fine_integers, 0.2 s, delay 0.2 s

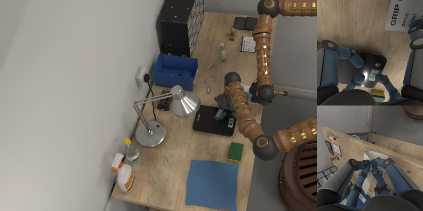R 514 -37 74, 10 -61 -79, 62 66 -43, 4, tips 0 -11 179, 14 1 179, 1 12 179, -12 0 179. L 657 96 11, 3 5 -100, -55 -83 -6, 151, tips 0 136 165, 34 0 132, 0 -35 132, -34 0 132. Camera 495 1227 1710, 26 -53 -81, -95 -28 -13
51425,-3678,7416,8426,25765,-8290,362,0,-1085,17865,1416,96,17864,132,1237,17888,-1206,33,17928,65705,9581,1087,-29532,8826,-224,15089,0,13582,16524,3398,-18,13221,-1,-3467,13195,-3425,-13,13219

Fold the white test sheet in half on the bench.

51020,-2586,3677,7973,25394,-8994,0,0,-866,17765,1202,37,17744,38,964,17755,-822,33,17736,65738,9725,801,-29279,8749,-328,13625,0,13162,16796,3406,-20,13212,10,-3462,13157,-3432,-11,13209
